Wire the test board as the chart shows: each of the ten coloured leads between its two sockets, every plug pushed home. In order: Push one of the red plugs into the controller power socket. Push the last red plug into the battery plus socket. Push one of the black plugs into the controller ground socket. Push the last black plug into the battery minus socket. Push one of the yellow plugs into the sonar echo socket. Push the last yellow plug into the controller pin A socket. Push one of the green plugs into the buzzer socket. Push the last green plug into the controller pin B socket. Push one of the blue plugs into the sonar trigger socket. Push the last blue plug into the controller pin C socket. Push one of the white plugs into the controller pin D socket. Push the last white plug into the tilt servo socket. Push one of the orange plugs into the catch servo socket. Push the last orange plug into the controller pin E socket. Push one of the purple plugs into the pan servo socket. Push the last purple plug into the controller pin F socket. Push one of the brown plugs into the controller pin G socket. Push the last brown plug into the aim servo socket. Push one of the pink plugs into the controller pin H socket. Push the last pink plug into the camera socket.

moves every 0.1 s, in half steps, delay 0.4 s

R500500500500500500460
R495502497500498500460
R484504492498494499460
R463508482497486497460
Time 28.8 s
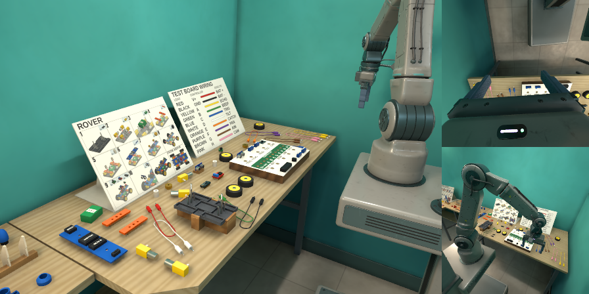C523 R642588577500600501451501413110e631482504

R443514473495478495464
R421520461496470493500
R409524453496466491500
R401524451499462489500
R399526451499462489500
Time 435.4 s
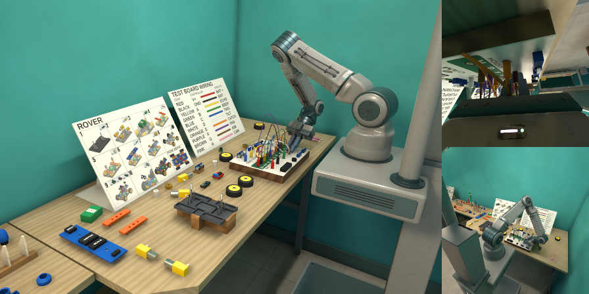C523 R575642582450566445574501433010e562537575

R508488510
R518474519
R526460528
R534446534503504497500
R541438540506508493503e520460493
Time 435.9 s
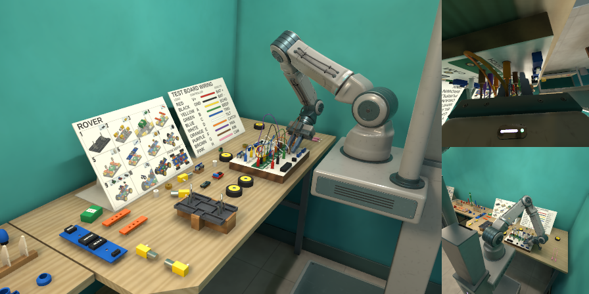C523 R575642583450567445574500433018e562537575

R548432544511512489500e519454484
R554430545516516486500e518448478
R554436545517520482500
R550444544518524478500
R542458546517524475500
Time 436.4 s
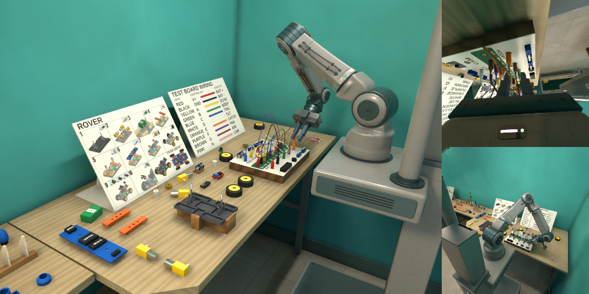C523 R583630591451571449572500430021e566530575

R532470542517526475500
R526482542517526475500
R520490541515526473500
R520492541513526473500e468510473
R521494539512526472500e465518476
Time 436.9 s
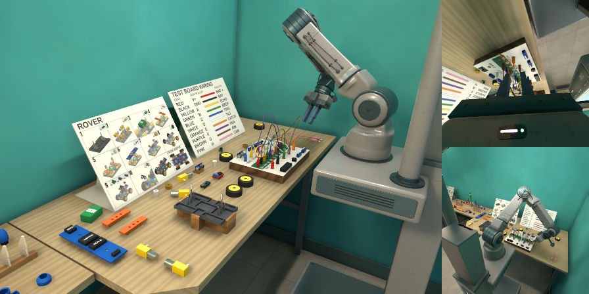C523 R596615603457585470557500418021e569518568

R521492539512526472500e464522478
R520492541512526472500
R520492541510526472500
R521496539508528471500
R521500539506528470500
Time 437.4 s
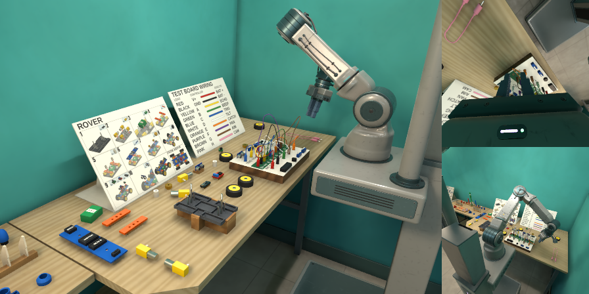C523 R601613613474596490536500407021e563518561

R521506539504526470500
R521512539504526470500
R521518539502526469500
R519520536501526471500
R519522536499526471500
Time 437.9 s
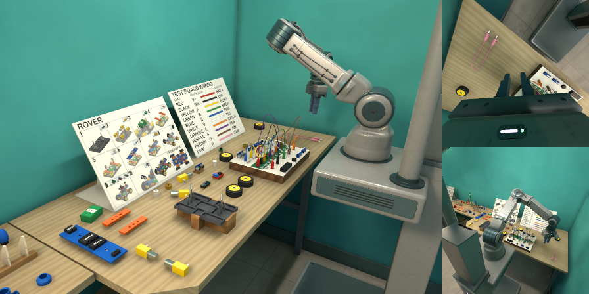C523 R607611623498600500513500401021e555526558

R521522537497526470500
R521522539496524470500
R521520539495526472500
R519520536495526472500
R518526534493526471500
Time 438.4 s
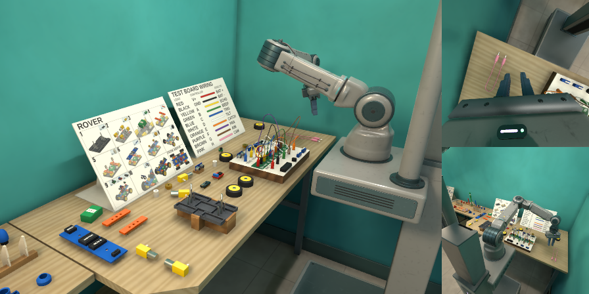C523 R612616632523597498490500401021e548542562

R518530532491526473500
R519536530489526472500
R520540528488526474500
R517548523488524476500
R518554519487524478500
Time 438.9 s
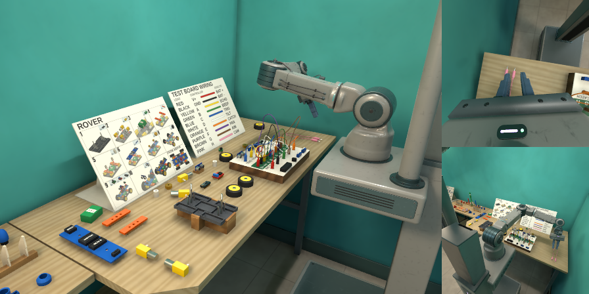C523 R616622641545588485467500405021e549561571

R517562515489520480500
R515566512491514485500
R511562507494508490500
R508554502
R504538501
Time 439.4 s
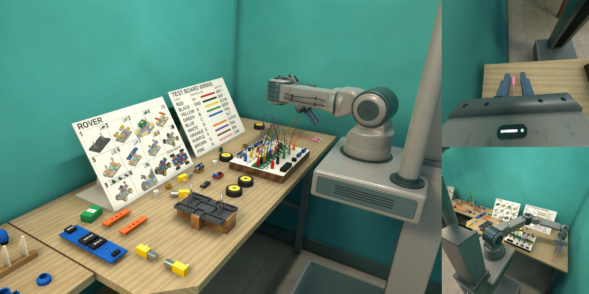C523 R621635648558572463446500416021e563582586

R500522500
hold
R500502500
hold
hold
